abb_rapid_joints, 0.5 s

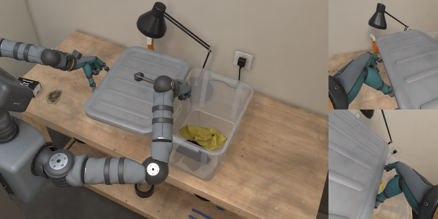R joints 95 70 -68 94 77 -81 24, 500 -338 1185, 4 0 -100, 100 -1 4, 96, tips 11 -15 121, 23 106 124, 6 107 125, -10 40 66, -21 39 60. L joints 118 33 -102 111 72 -55 106, 481 -32 1181, 7 -53 -85, -99 -10 -2, 68, tips 14 13 123, 15 -98 126, 6 -43 75, -10 -40 66, -21 -39 60. Torso joints 801. Camera -284 -702 2134, 58 30 -75, 46 -89 0
T_ROB_R: MoveAbsJ [95.4,69.6,-67.5,94.5,77.3,-81.2,23.9], vmax, fine, tool0;
T_ROB_R: g_MoveTo 96.0;
T_ROB_R: Set_thumb [11.3,-15.0,120.6];
T_ROB_R: Set_index [23.4,106.0,124.2];
T_ROB_R: Set_middle [6.0,106.6,125.3];
T_ROB_R: Set_ring [-9.7,40.2,65.8];
T_ROB_R: Set_little [-21.4,38.9,59.8];
T_ROB_L: MoveAbsJ [118.3,33.1,-102.3,111.2,71.9,-54.7,106.2], vmax, fine, tool0;
T_ROB_L: g_MoveTo 68.4;
T_ROB_L: Set_thumb [14.4,12.8,122.8];
T_ROB_L: Set_index [15.4,-98.0,125.8];
T_ROB_L: Set_middle [6.2,-43.3,74.7];
T_ROB_L: Set_ring [-9.7,-40.0,66.1];
T_ROB_L: Set_little [-21.0,-38.8,60.0];
Set_torso [801.1];

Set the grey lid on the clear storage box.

T_ROB_R: MoveAbsJ [94.4,75.9,-66.8,83.3,80.5,-77.1,7.7], vmax, fine, tool0;
T_ROB_R: Set_thumb [21.3,-16.8,120.4];
T_ROB_R: Set_index [29.4,105.2,124.1];
T_ROB_R: Set_middle [5.9,106.8,125.0];
T_ROB_R: Set_ring [-9.7,40.1,65.8];
T_ROB_R: Set_little [-20.8,38.9,59.2];
T_ROB_L: MoveAbsJ [115.0,13.5,-101.2,98.7,66.6,-53.1,113.9], vmax, fine, tool0;
T_ROB_L: g_MoveTo 68.0;
T_ROB_L: Set_thumb [24.3,12.8,122.7];
T_ROB_L: Set_index [20.4,-98.0,125.8];
T_ROB_L: Set_middle [6.2,-43.3,74.6];
T_ROB_L: Set_ring [-10.3,-39.5,66.2];
T_ROB_L: Set_little [-20.8,-38.8,60.0];
